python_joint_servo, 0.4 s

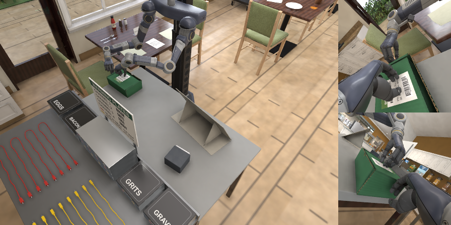R joints 48 29 -36 66 91 -75 -86, 553 -204 826, 32 52 -79, 42 67 61, 12, tips 15 33 124, 23 60 126, 6 60 125, -10 41 66, -21 39 60. L joints 7 60 -57 64 70 -72 -37, 539 -73 881, 0 0 -100, -18 98 0, 21, tips 15 -29 125, 24 -65 126, 6 -65 126, -10 -41 66, -21 -39 60. Torso joints 551. Base. Camera 1334 1194 2035, -49 -45 -75, -68 73 0
right.servo_j([0.845, 0.510, -0.624, 1.148, 1.588, -1.311, -1.496])
right.gripper.move(0.012)
right.move_thumb(0.015, 0.033, 0.124)
right.move_index(0.023, 0.060, 0.126)
right.move_middle(0.006, 0.060, 0.125)
right.move_ring(-0.010, 0.041, 0.066)
right.move_little(-0.021, 0.039, 0.060)
left.servo_j([0.117, 1.054, -1.002, 1.126, 1.221, -1.248, -0.642])
left.gripper.move(0.021)
left.move_thumb(0.015, -0.029, 0.125)
left.move_index(0.024, -0.065, 0.126)
left.move_middle(0.006, -0.065, 0.126)
left.move_ring(-0.010, -0.041, 0.066)
left.move_little(-0.021, -0.039, 0.060)
torso.move(0.551)
base.move(0.000, 0.000, 0.000)

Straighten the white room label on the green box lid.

right.servo_j([0.841, 0.514, -0.623, 1.140, 1.590, -1.308, -1.499])
right.move_ring(-0.010, 0.040, 0.066)
left.servo_j([0.123, 1.026, -1.008, 1.128, 1.209, -1.233, -0.654])
left.move_middle(0.006, -0.064, 0.125)
left.move_little(-0.021, -0.039, 0.059)
